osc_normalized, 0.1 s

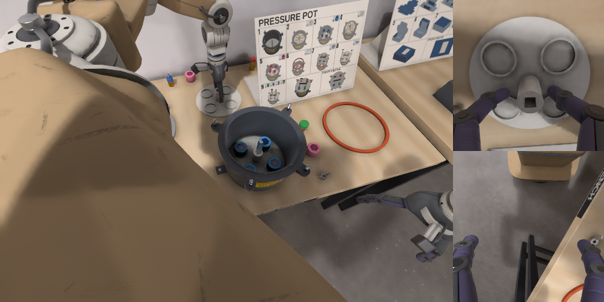R 398 -93 128, 0 0 -100, 0 100 0, 126, tips 0 -74 146, 0 74 147. L 363 547 35, 0 0 -100, 36 93 0, 48, tips 0 33 146, 0 -32 146. Base. Head 55 60. Camera 59 58 588, 28 41 -87, 82 -57 0

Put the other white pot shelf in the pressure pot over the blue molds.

[0.000, 0.000, 0.000, 0.000, 0.000, 0.000, -1.00, 0.000, 0.000, 0.000, 0.000, 0.000, 0.000, 0.000, 0.000, 0.000, 0.000, 0.000, 0.000, 0.27, 0.000, -0.020, 0.001, 0.000, 0.016, 0.000, 0.000, 0.000, 0.000, 0.000, 0.000]
